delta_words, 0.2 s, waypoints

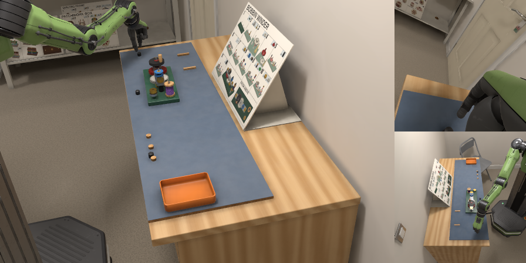R -297 726 1770, 0 100 0, 24 0 97, 17, tips 15 24 124, 15 69 125, 6 43 74, -10 40 66. Base. Camera 780, -4 55 83, 100 6 0

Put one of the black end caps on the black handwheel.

R down 5 away 1 tipaway 0 close 1t500500500i500500500m500500500r500500500 B500500500
